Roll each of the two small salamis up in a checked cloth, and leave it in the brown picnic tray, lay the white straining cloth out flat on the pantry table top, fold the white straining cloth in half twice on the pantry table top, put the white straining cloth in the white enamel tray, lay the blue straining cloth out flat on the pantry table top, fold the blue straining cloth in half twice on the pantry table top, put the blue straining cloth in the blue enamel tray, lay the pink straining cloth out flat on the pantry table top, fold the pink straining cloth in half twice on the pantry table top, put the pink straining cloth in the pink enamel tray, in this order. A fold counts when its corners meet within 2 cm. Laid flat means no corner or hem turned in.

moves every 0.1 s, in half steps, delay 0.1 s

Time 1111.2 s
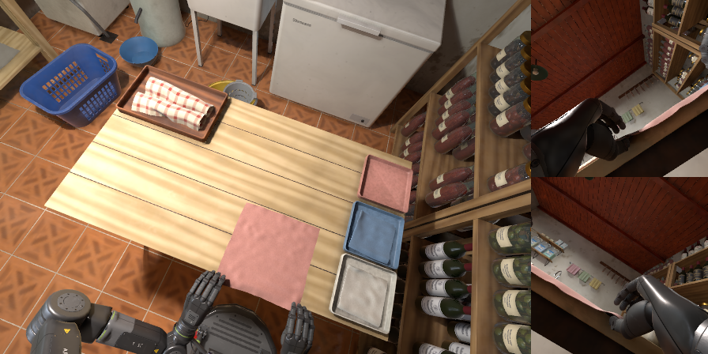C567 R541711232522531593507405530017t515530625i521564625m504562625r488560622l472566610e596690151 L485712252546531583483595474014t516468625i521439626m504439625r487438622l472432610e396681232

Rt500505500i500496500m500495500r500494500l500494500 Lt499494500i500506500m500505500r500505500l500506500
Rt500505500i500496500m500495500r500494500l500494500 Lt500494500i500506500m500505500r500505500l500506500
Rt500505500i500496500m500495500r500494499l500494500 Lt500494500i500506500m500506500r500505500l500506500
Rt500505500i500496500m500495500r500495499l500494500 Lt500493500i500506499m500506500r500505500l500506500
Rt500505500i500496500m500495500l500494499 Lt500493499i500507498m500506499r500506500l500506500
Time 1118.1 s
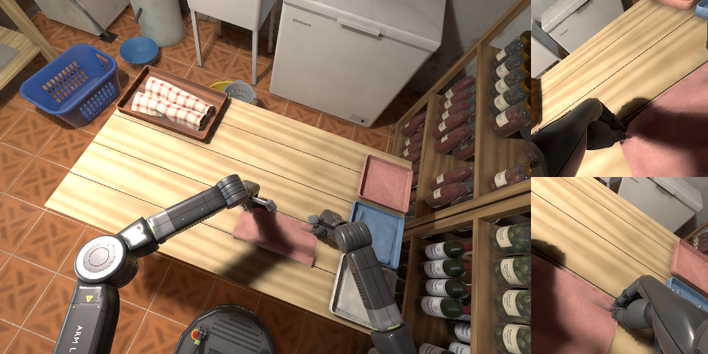C567 R562709290476594476530530590000t516542625i521554627m504549626r488547621l472549609e587657202 L507708310499594467461469413000t513454625i520448626m503450627r487453622l472451610e432647260

hold
Rt500509497i499493497m500497498r500501501l500501501 Lt504481493i500514494m501506496r500498500l500499500
R500496497t500500499i500500499m500505499r499508501l499508501 L500498497t503495498i501501500m501498498r500491500l499495500
Rt499490499i500511500m500512499r499517502l499514501 Lt502512500i501492500m501489499r500485500l499485500
Rt499486499i500511499m500515499r500513500l500515500 Lt501518500i499488499m501488498r500484500l500483500
Rt499486500m500513500r501508499 Lt501519499i499486498m501487498r500489500
Rt500492500m500506500r501505499l501506499 Lt500511500i500492499m500493500
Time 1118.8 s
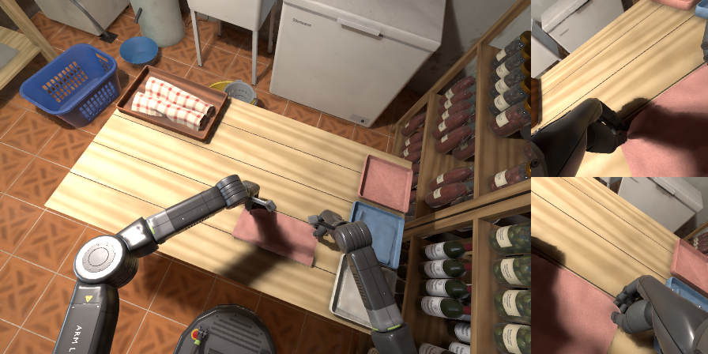C567 R562709290476594476530530590010t515535624i521562626m504559625r487561623l472562610e587657202 L507708309499594467462469413005t515462625i521442626m504441626r487440622l471438610e432647260

Rt500497500 Lt500504500i500498500
hold
R499496499 Lt500499500m500501500
hold
hold
hold
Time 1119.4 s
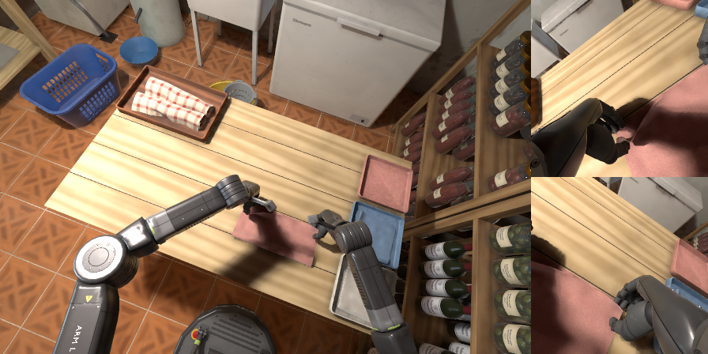C567 R562709290476594476530530590023t515528624i521566625m504566625r488566622l473568609e587656202 L507708309499594467462469413022t515472624i521435625m504434625r487434622l472432610e432647260

R503498506506500497500 L503500506506500497500e500496500
R506498514514500494500 L506500514514500494500
R509500522521500492500 L508500521521500492500
R511500526524500492500i500499500 L509500525522500491500
R512498528522500491500 L511500526522500491500
R511498526519500491500 L512498528521500492500
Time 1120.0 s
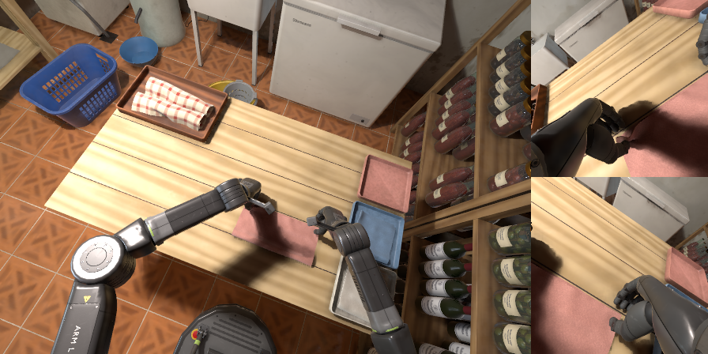C567 R564709295481597488531517593023t515528624i521566625m504566625r488566622l473568609e588658201 L509709314504598479460482410022t515472624i521435625m504435625r487434622l472432610e430647260

R509492522517500494500 L509492522517500494500
R505482515514500497500 L506482517514500494500
R503470508511500497500 L503470508511500497500
R501464501510500495500 L501462501510500495500
R501460499508500497500 L501460499508500497500
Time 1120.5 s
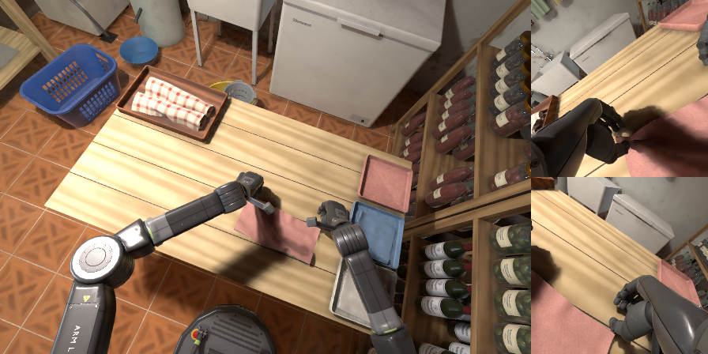C567 R567706301486599502532503595022t515528624i521565625m504566625r488566622l473568609e588658201 L511706320509599493460497409022t515472624i521435625m504435625r487434622l472432610e429647260

R501462499508500497500e513480498 L499462499508500497500
R499468499e508484500 L501468499
R499478499504500498500 L500478497504500498500
R499488499 L500488497
L499494499
